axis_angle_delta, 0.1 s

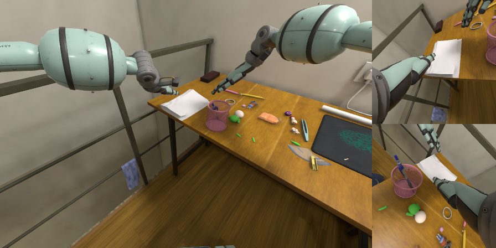R 663 -236 832, -13 -22 -97, 52 82 -26, 30, tips 55 104 74, 27 143 97, 4 154 102, -17 145 98. L 628 58 803, 0 0 -100, -99 15 0, 29, tips 56 -104 75, 26 -144 97, 4 -151 105, -18 -144 98. Camera 132 -4 1124, 78 -3 -63, -4 -100 0

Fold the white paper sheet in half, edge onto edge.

right position: 0.0 0.0 0.0; gripper: 2.9; thumb: 0.1 0.0 0.0; index: 0.0 0.0 0.0; middle: 0.0 0.0 0.0; ring: 0.0 -0.1 0.1
left position: 0.9 -0.6 -0.5; rotation: -0.70 0.09 -0.71 0.7; gripper: 2.9; thumb: 0.0 0.1 0.1; middle: 0.0 -0.4 -0.5; ring: 0.0 0.0 0.0
